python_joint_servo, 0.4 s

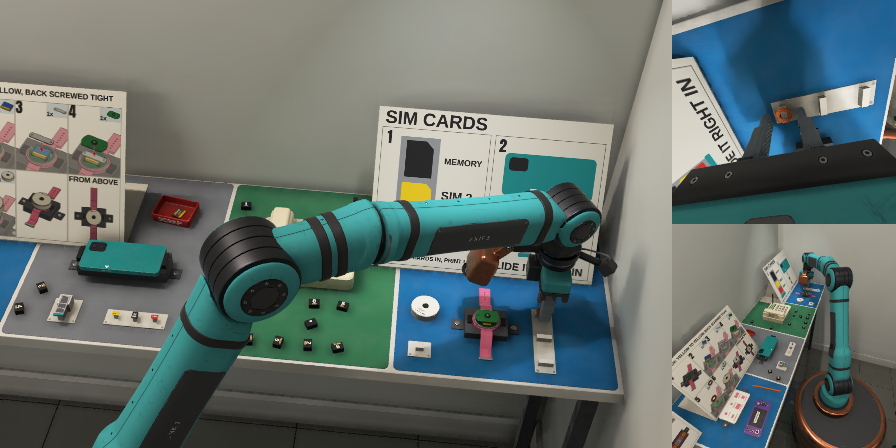R joints 37 24 79 0 76 -151, 728 -497 30, 0 0 -100, -91 -41 0, 34. Camera -457 -722 1312, 63 35 -69, 50 -87 2
arm.servo_j([0.641, 0.422, 1.387, -0.001, 1.329, -2.633])
arm.gripper.move(0.034)

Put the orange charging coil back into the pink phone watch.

arm.servo_j([0.640, 0.423, 1.389, -0.001, 1.326, -2.633])
